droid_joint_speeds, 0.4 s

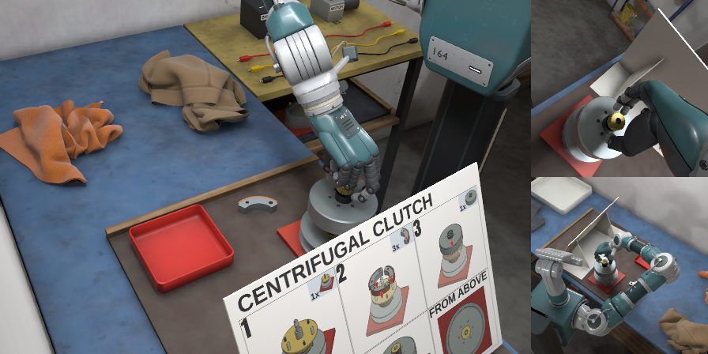R joints 114 30 -119 105 134 -39 -44, 455 50 163, -1 -1 -100, -9 100 -1, 39, tips 15 20 124, 23 74 125, 6 73 125, -10 40 64, -22 40 57. Torso joints 631. Base. Camera 1025 413 743, -54 -52 -66, -73 68 6

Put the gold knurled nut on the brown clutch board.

[0.66, -0.39, -0.74, 0.34, -0.18, 0.91, 1.25, 0.59, 0.000, 0.000, 0.000, 0.000, 0.000, 0.000, 0.000, 0.000, 0.000, 0.000, 0.000, 0.002, 0.000, 0.001, 0.005, -0.002, 0.000, 0.000, 0.000]
